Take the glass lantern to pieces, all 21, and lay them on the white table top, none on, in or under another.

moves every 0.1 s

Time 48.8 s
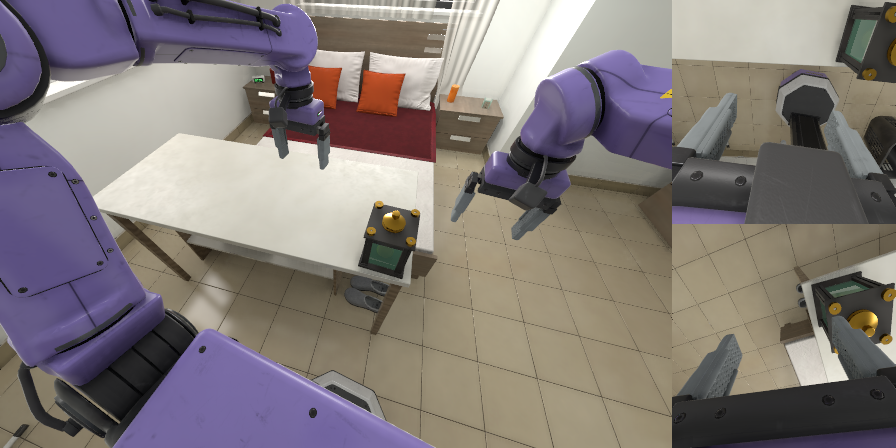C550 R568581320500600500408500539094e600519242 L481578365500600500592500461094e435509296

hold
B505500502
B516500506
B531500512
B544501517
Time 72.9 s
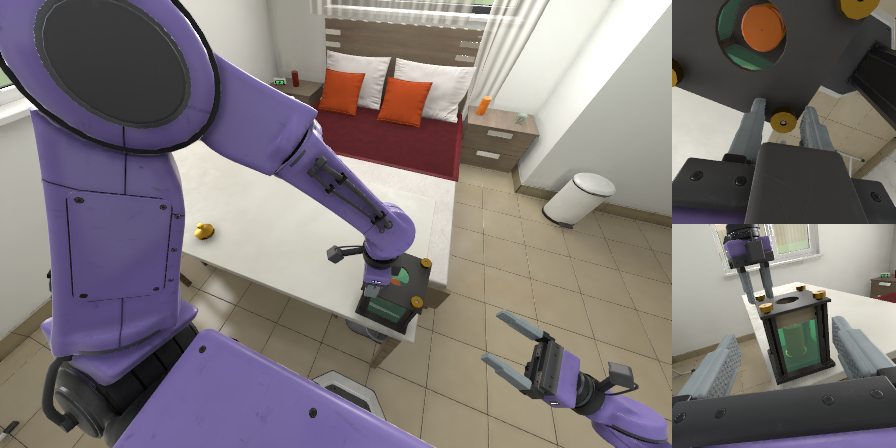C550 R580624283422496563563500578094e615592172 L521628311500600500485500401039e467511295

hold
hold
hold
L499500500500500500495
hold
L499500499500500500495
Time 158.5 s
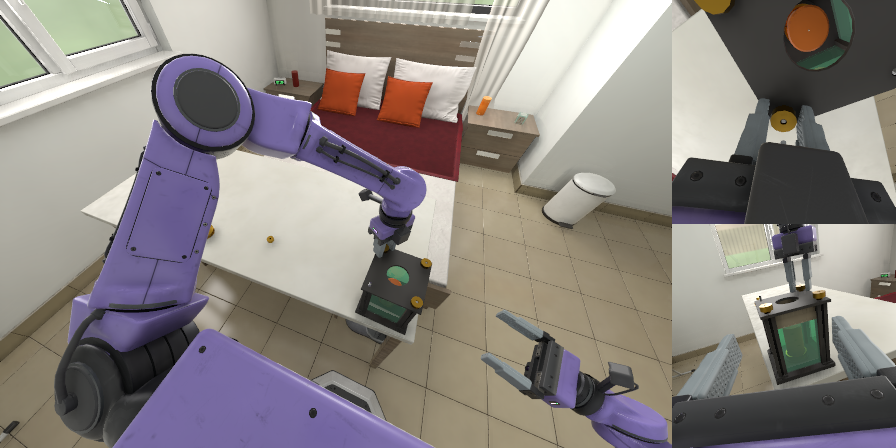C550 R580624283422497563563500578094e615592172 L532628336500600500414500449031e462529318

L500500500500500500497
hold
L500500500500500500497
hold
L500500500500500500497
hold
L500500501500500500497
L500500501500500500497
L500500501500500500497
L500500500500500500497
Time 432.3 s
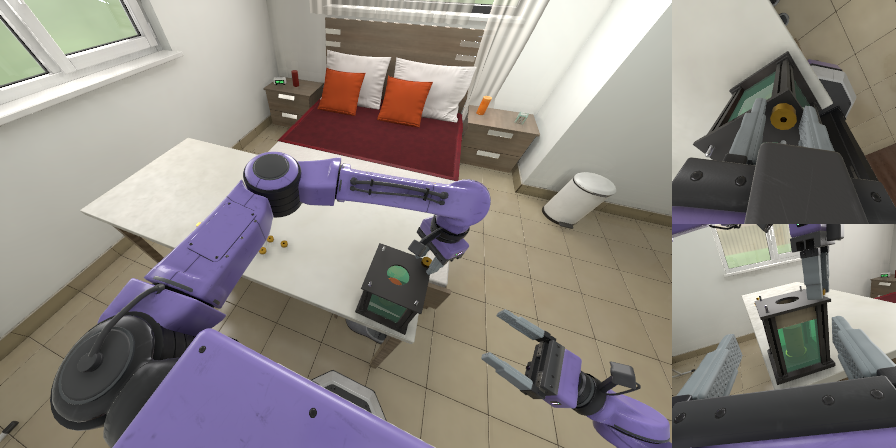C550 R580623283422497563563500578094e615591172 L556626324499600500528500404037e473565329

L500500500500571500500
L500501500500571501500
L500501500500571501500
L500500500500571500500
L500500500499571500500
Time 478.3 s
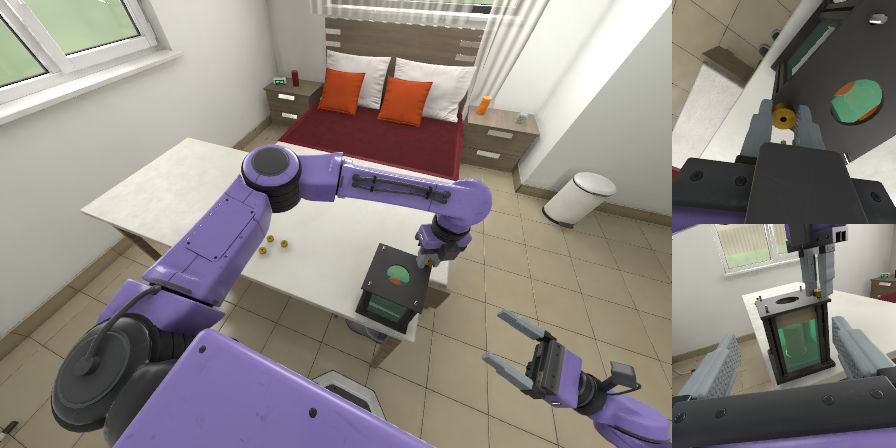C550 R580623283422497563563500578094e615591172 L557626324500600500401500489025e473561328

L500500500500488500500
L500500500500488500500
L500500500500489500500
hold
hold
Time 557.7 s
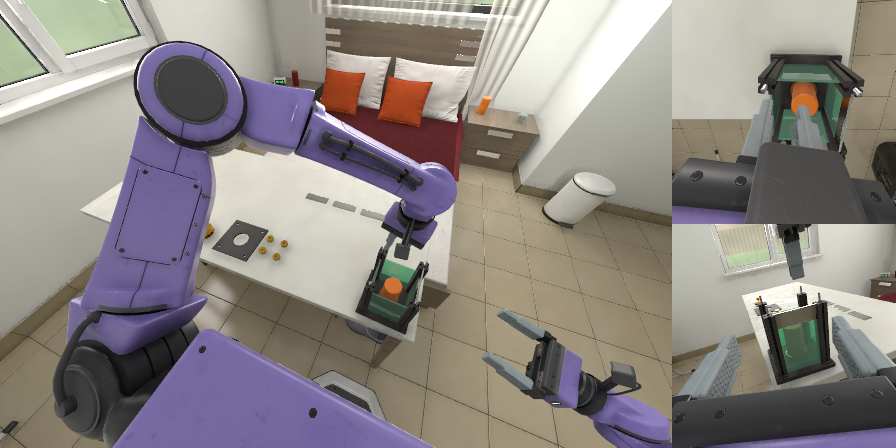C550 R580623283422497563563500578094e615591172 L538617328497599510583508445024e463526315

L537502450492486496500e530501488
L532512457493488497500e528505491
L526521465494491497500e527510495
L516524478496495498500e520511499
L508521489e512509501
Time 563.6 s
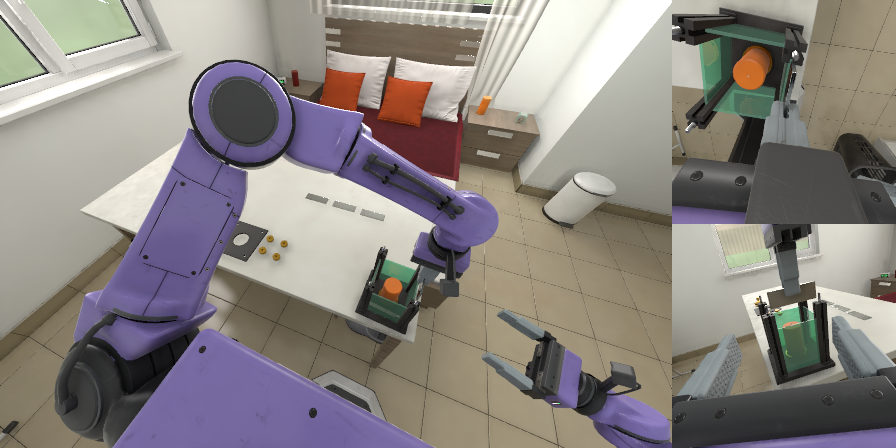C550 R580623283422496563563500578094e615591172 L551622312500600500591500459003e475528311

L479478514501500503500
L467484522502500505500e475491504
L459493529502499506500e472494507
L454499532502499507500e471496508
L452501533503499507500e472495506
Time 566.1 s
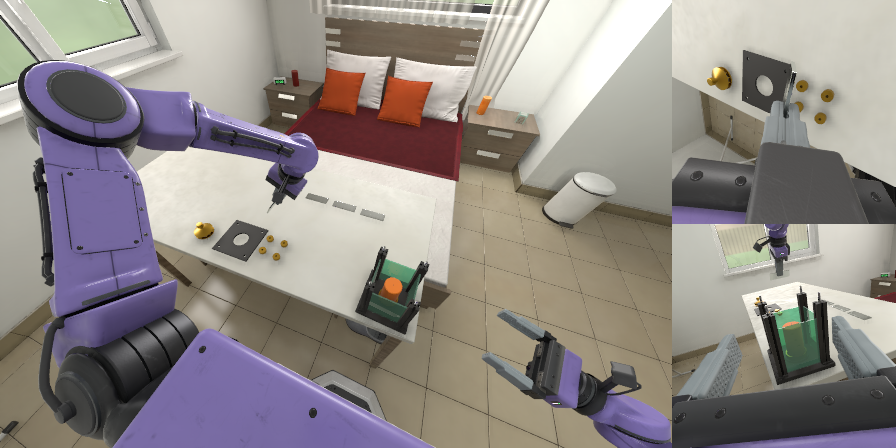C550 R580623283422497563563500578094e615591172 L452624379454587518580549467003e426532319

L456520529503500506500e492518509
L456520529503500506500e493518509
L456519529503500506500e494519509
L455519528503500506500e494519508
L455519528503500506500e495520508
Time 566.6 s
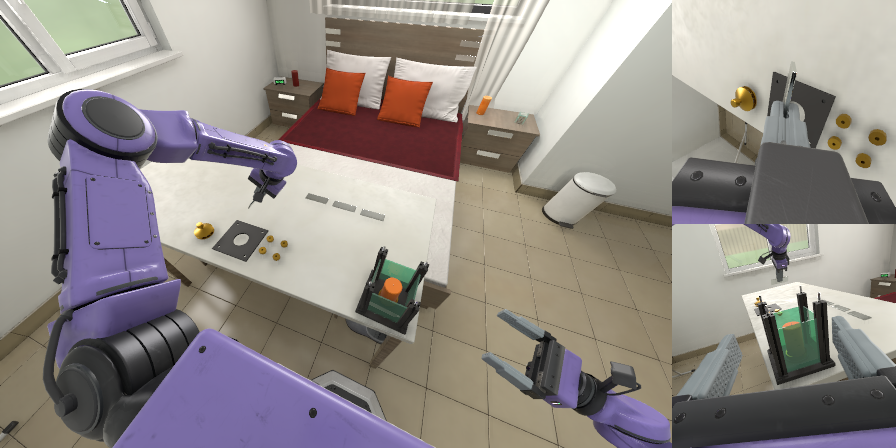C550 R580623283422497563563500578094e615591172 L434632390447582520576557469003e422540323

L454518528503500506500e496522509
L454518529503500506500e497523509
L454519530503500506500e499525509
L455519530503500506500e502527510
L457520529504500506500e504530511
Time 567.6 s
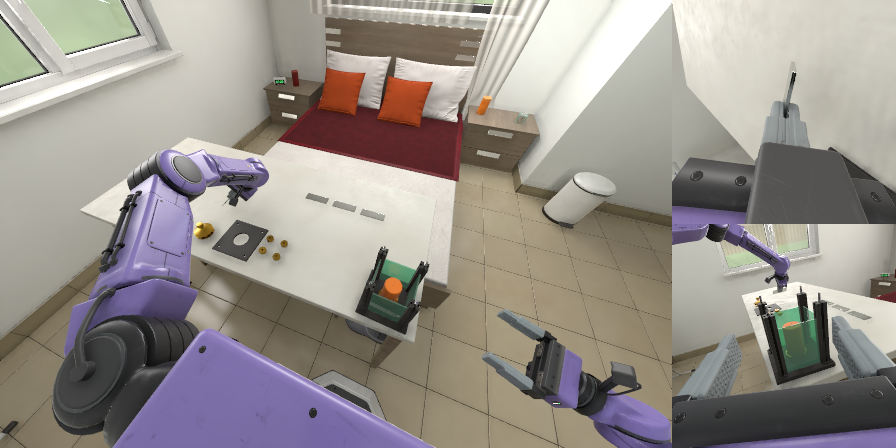C550 R580623283423497563563500578094e615591172 L397655413434571524566570474003e426567332

L500528501
L502515501501501500500
hold
hold
hold
hold
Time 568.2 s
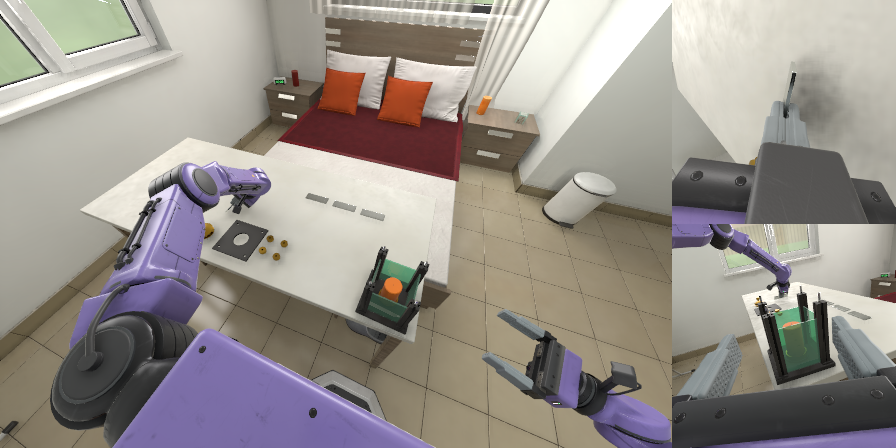C550 R580623283422497563563500578094e615591172 L397663414434571526566571474003e428573333

L500501500
hold
L500502499
L500502500
L500502500
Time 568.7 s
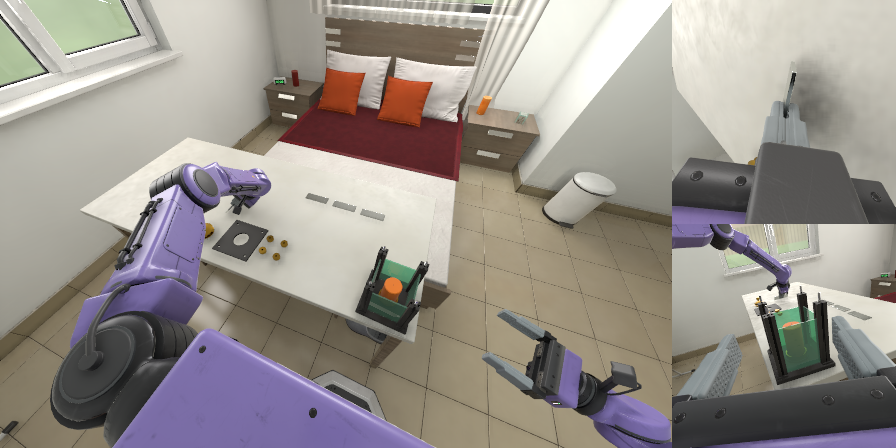C550 R580623283422497563563500578094e615591172 L397664414434571526566571474003e428574333

L500503500
L500503500
L500503500
L500503500
L500504500
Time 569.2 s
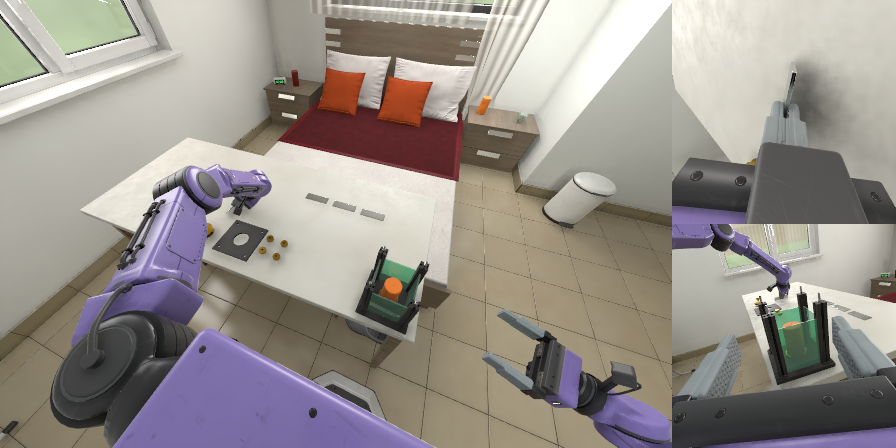C550 R580623283422497563563500578094e615591172 L397665414434571526566571474003e429575333

L500504500
L500503500
L500502501
L500503501
L500503500
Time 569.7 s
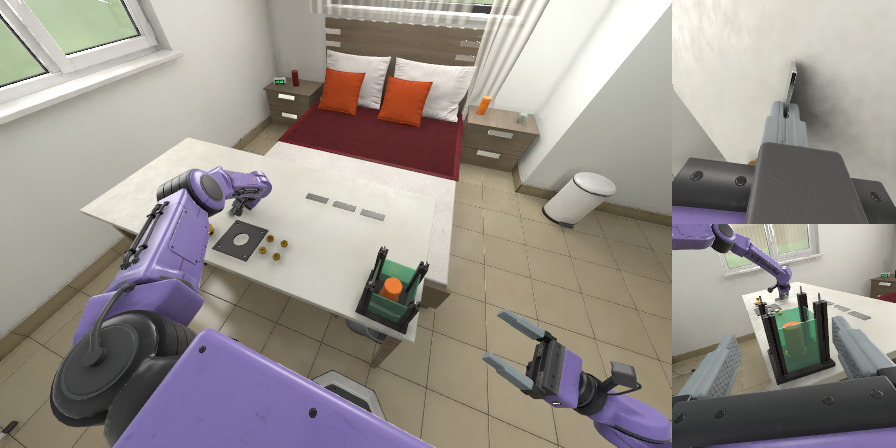C550 R580623283422497563563500578094e615591172 L397667414434571526566571474003e429577333

L500503500
L500500500
hold
hold
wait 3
L500500500500500500510
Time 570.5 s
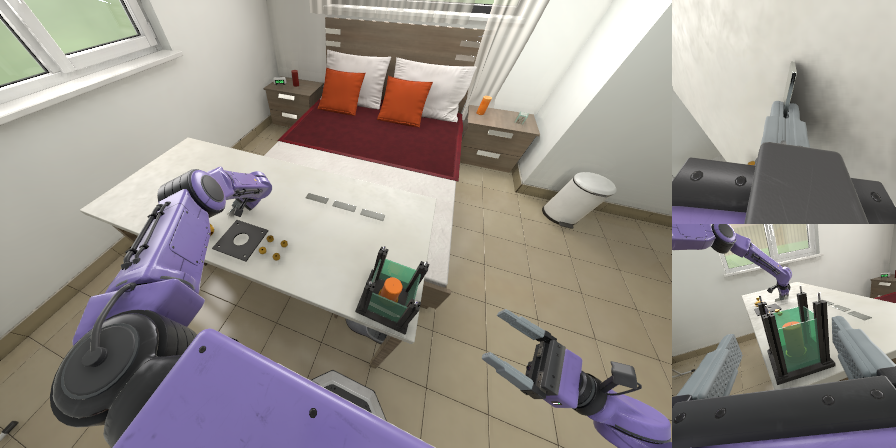C550 R580623283422497563563500578094e615591172 L397667414434571526566571474003e430577333

hold
hold
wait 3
L500499499
L501499499
L503499498
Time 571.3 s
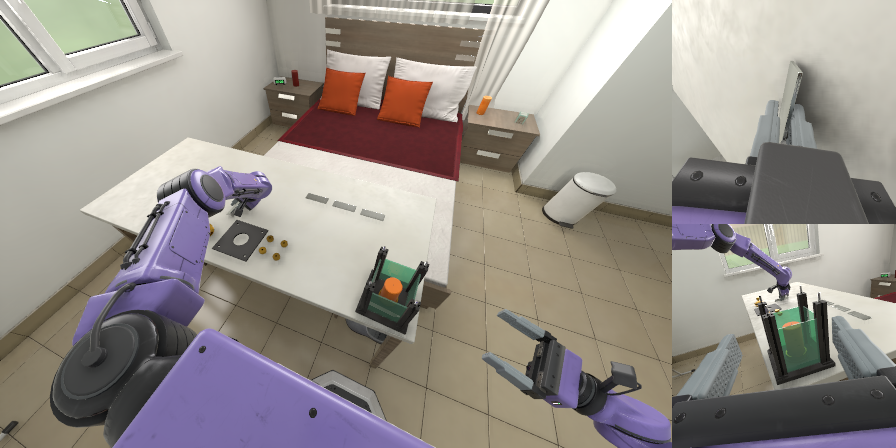C550 R580623283422497563563500578094e615591172 L397667414434571526566571474013e430577333

L506500497
L507500497
L508500497
L508500496
L509499496
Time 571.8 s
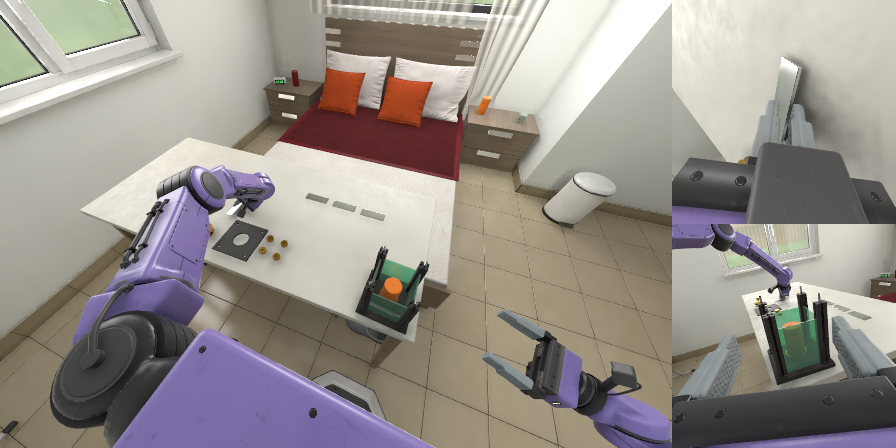C550 R580623283422497563563500578094e615591172 L400667413434571526566571474013e430575333

L509499496
L508500497
L508500498
L507500498
L506500498
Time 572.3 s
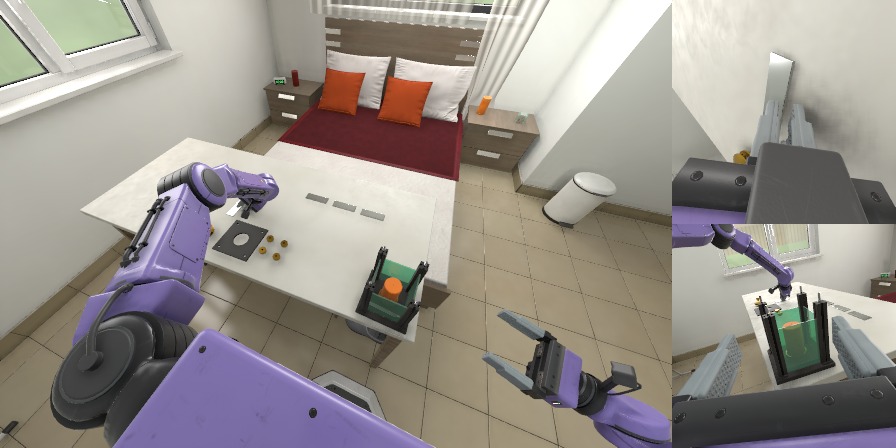C550 R580623283422497563563500578094e615591172 L404666411434571526566571474013e432573333

L503500498
hold
hold
hold
L500493499
L501484499
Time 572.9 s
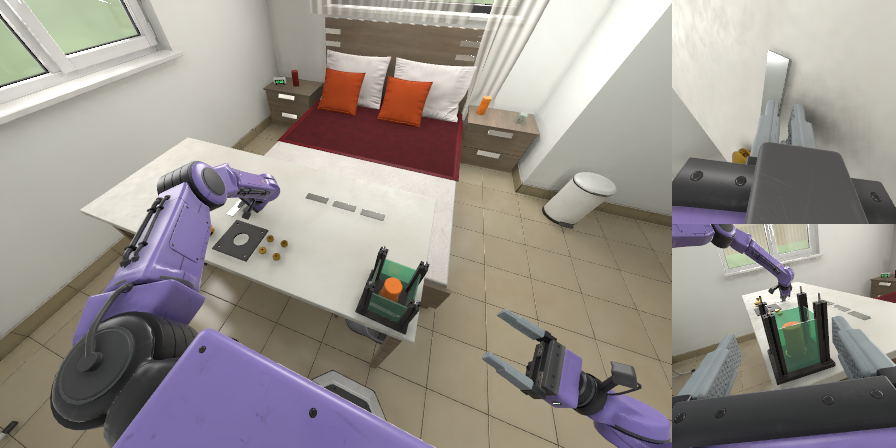C550 R580623283422497563563500578094e615591172 L405666411434571526566571474013e432572333

L503469499
L506458496500500499503e486466495
L518456489498500497500
L530460480497500494500
L540467474496500492500
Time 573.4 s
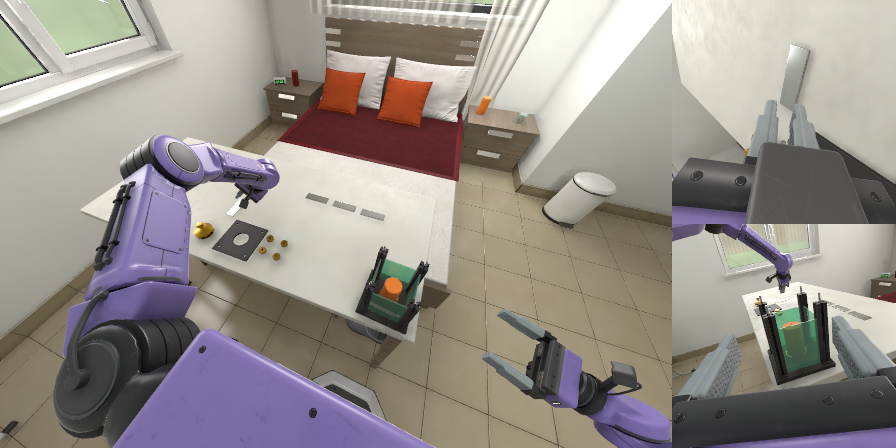C550 R580623283422496563563500578094e616591172 L411650407437574525568568473016e427557330

L544471470496500491500e490465487
L546474468495500491500e492470487
L548474469495500491503e494474488
L549475471495500491500e498476489
L550475472496500491500e501478490
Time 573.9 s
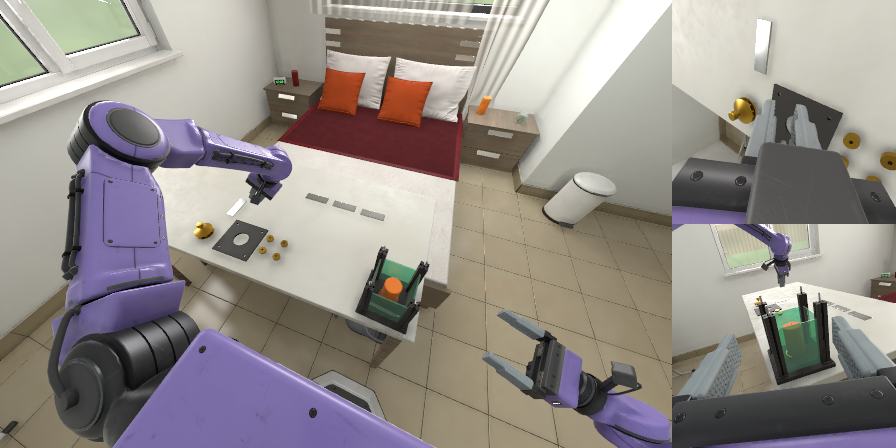C550 R580623283422496563563500578094e615591172 L431637394448583521577556469019e423543325

L549476471495500491500e501480490
L548477470495500490503e501481490
L547477468495501490500e501482490
L547477467495501490500e501483489
L548477467495500491500e503484490
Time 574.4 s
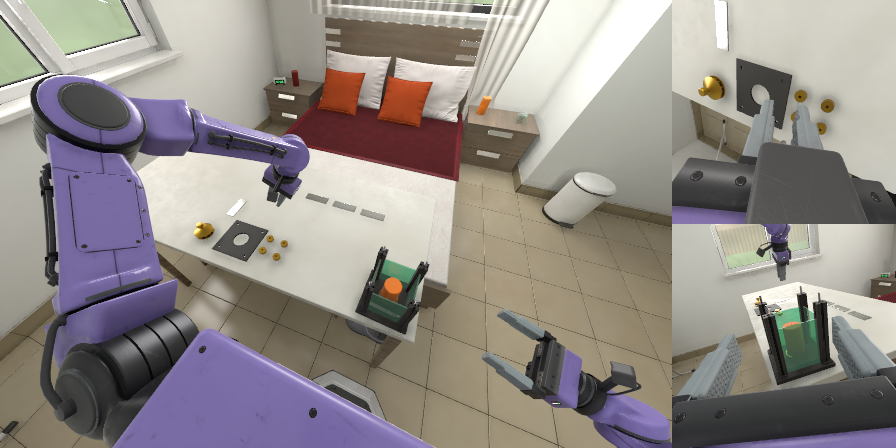C550 R580623283422496563563500578094e615591172 L453627381461591516584542465022e424534320

L549478467495500491500e506486492
L550482466496500491500e508486493
L550486464496500491500e510488495
L549491463496501492500e512490496
L547495462496501492500e514492498
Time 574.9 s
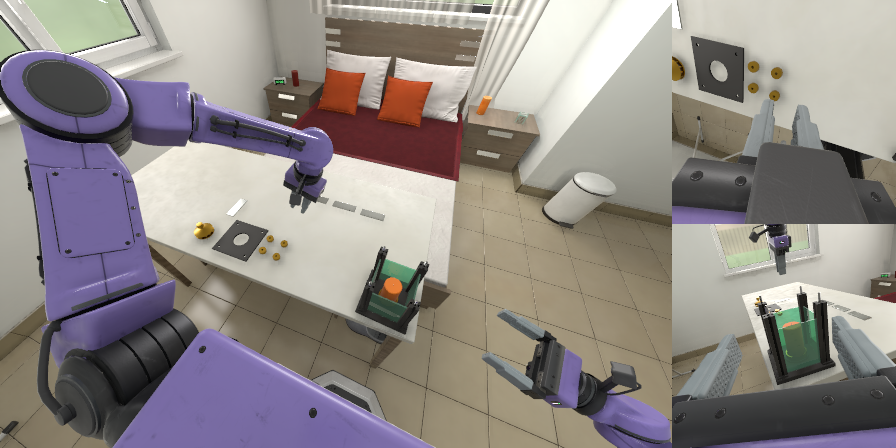C550 R580623283422496563563500578094e615591172 L475619365474596511588528462022e427528317

L546498462496501492500e516493499
L546499462496500492500e517494499
L547500462496500493500e519495500
L548500461496500493500e521496500
L550499460497500492500e523496500
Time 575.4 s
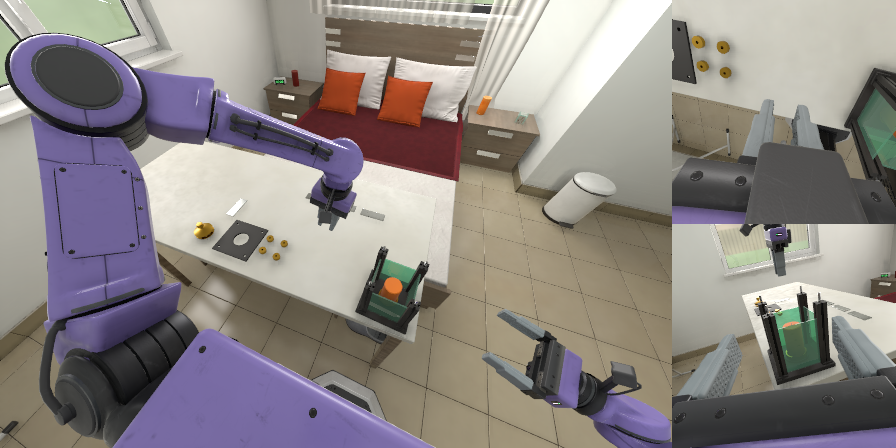C550 R580623283422497563563500578094e615591172 L495618348484599506590517461022e436525316

L550498458497501492500e524496499
L550497458497501492500e525496499
L549498459496501492500e526498499
L546507462496500493500e528502501
L542518466496500494500e530507504
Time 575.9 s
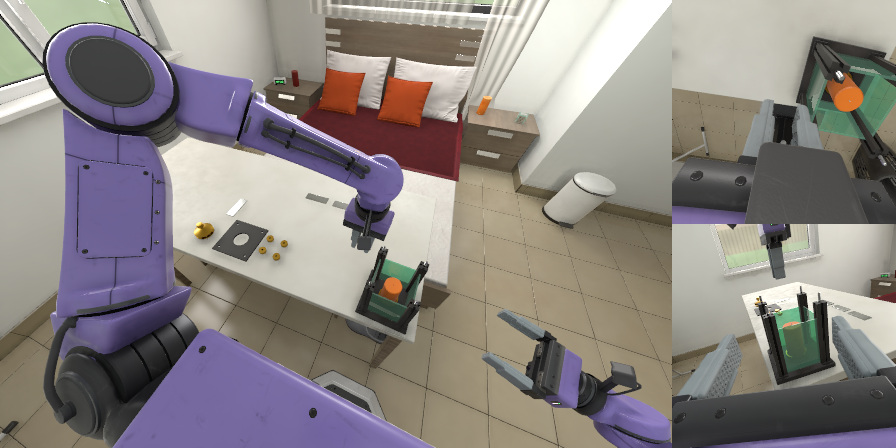C550 R580623283422496563563500578094e615591172 L517618331495600502591505459022e447523316

L530533477498500495500e529513508
L518542487
L507539494
L503528497
L501514499
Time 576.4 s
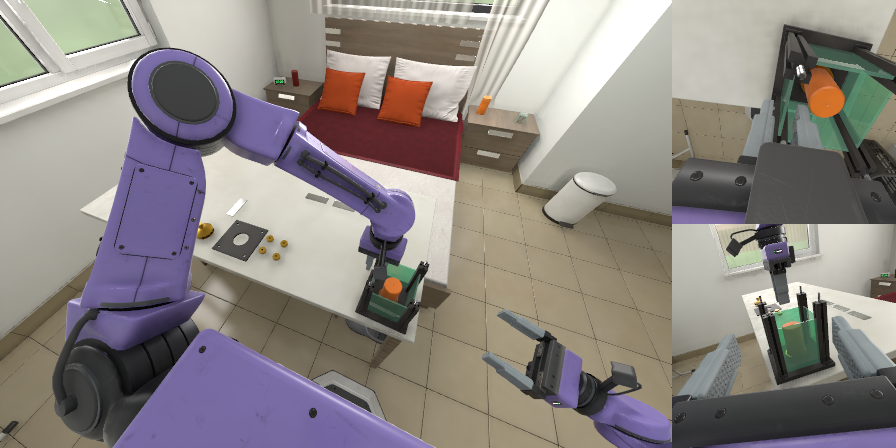C550 R580623283422497563563500578094e615591172 L525633324499600500591501459022e458528318

hold
hold
hold
L500501500
L501503499499500500497
L501506499
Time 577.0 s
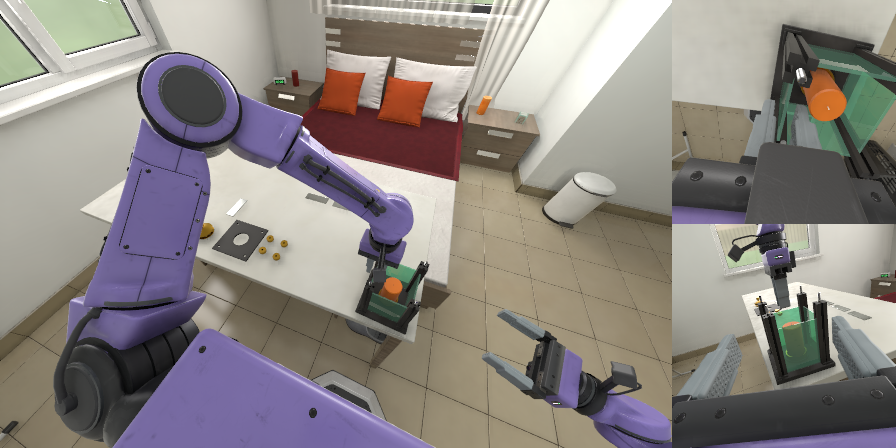C550 R580623283422497563563500578094e615591172 L525635324500600500591500459020e459529319

L501508499500501500500
L501510499
L502512498500500499495
L502512498
L501511499e503507504
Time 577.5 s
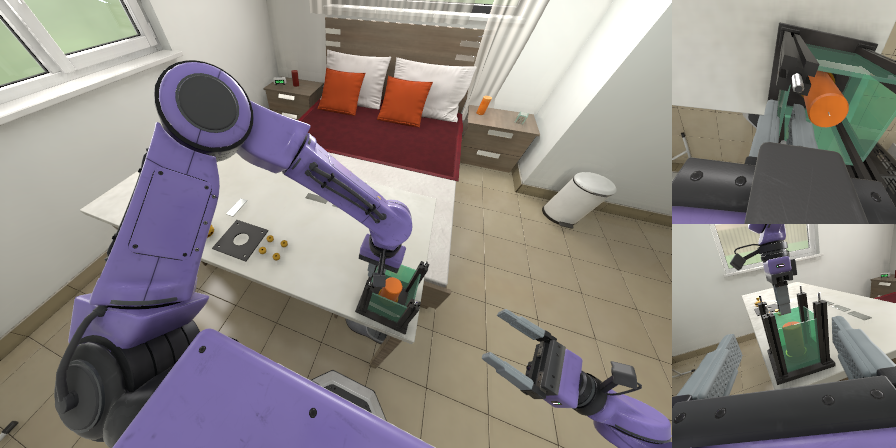C550 R580623283422497563563500578094e615591172 L526639323500600500591500459014e461531320

L500508500
L500505500500501500500
L500502500
hold
hold
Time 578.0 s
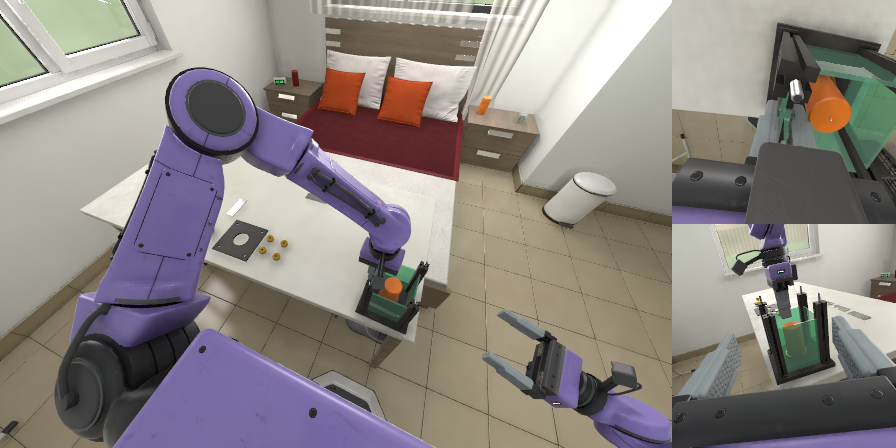C550 R580623283422497563563500578094e615591172 L526642323500600500591500458014e462533321

L500500500500500500485
hold
hold
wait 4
L501499500
L501498500
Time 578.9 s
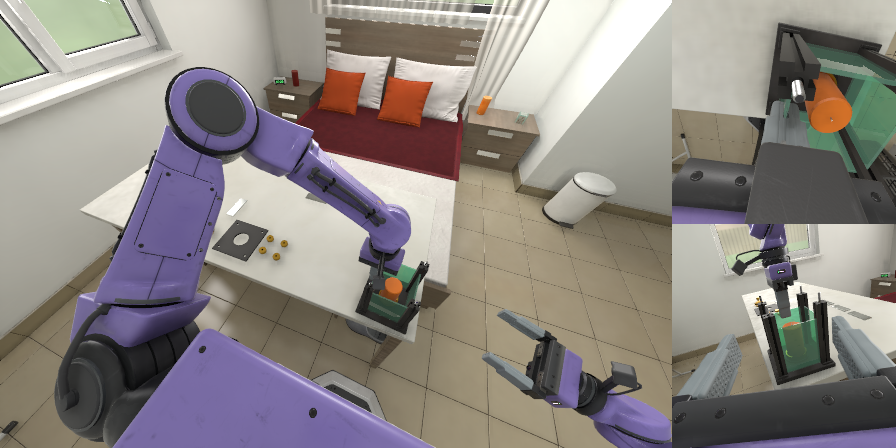C550 R580623283422497563563500578094e615591172 L526642323500600500591500458003e462533321

L501495500
L501493500
L500493500
L500493500
L500493500
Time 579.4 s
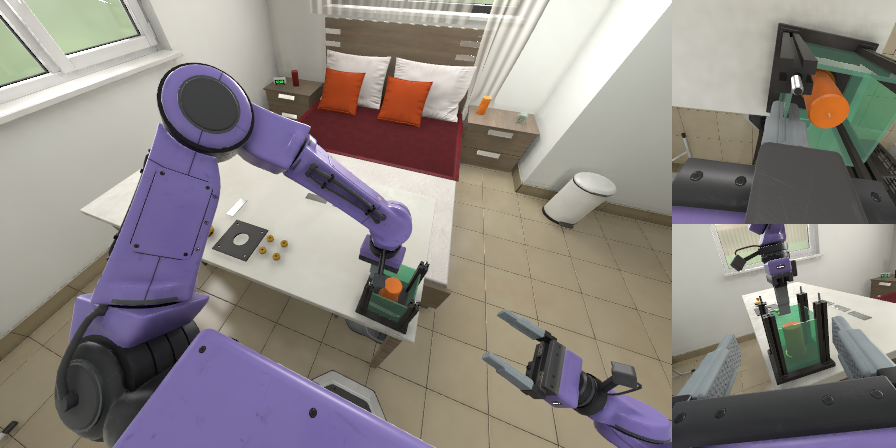C550 R580623283422496563563500578094e615591172 L526639323500600500591500458003e461532320

L500493500
L500493500
L500493499
L500493499
L500492499
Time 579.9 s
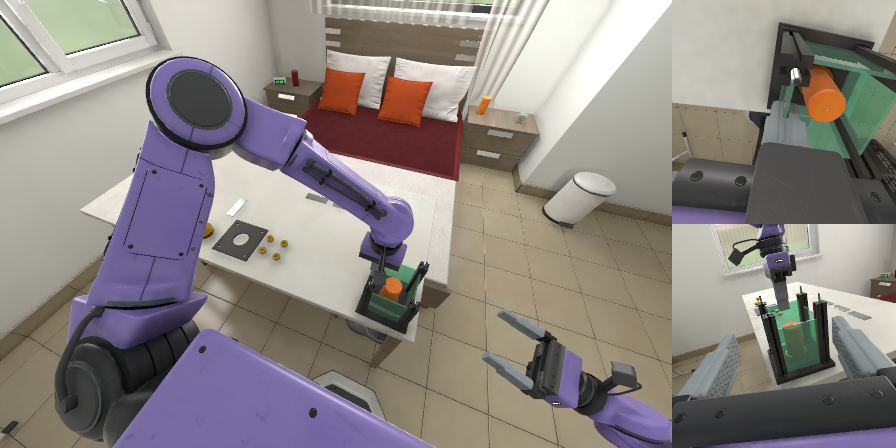C550 R580623283422497563563500578094e615591172 L526636323500600500591500458003e460530319

L500492499
L500492499
L500493499
L500493500
L500493500
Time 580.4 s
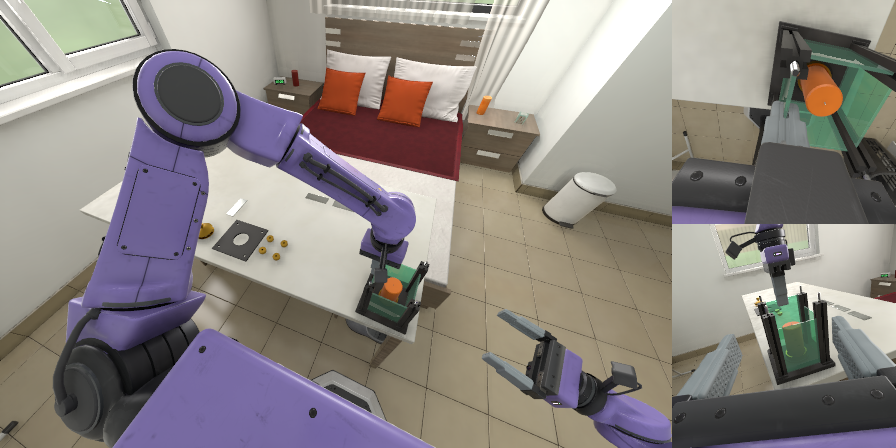C550 R580623283422497563563500578094e615591172 L526633323500600500591500458003e459528318

L501493500
L501493500
L501493500e496500501
L501493500
L501493500
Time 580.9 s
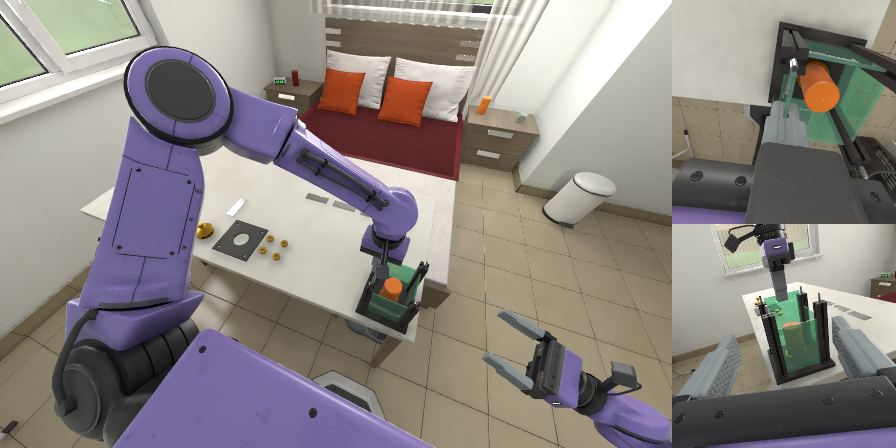C550 R580623283422497563563500578094e615591172 L526630323500600500591500459003e457528318

L500492500
L500492500
L500493499
L500495499
L500496500
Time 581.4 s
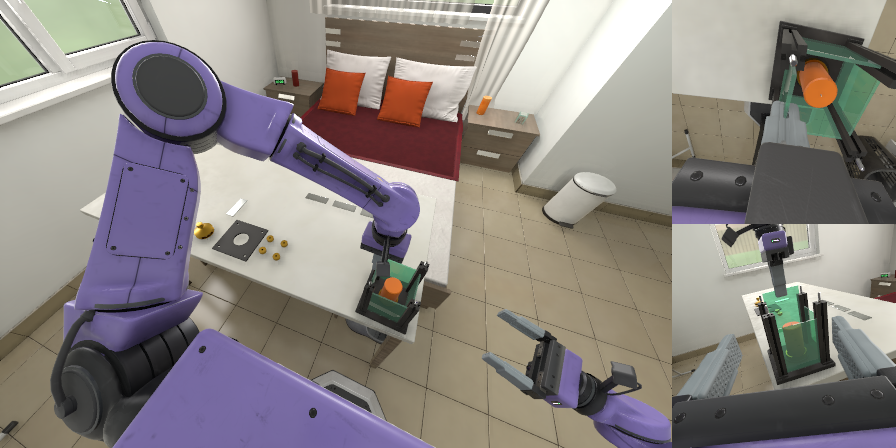C550 R580623283422497563563500578094e615591172 L526627323500600500591500458003e456527317

hold
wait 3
L500499500
L500498500
L500496500
L500494501
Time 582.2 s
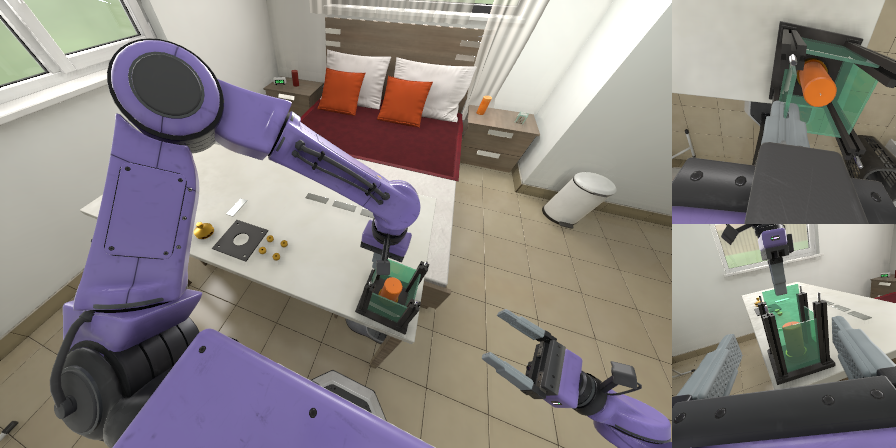C550 R580623283422497563563500578094e615591172 L526626323500600500591500458003e456526317

L500494500
L500494500
L500494499
L500493500
L500492500
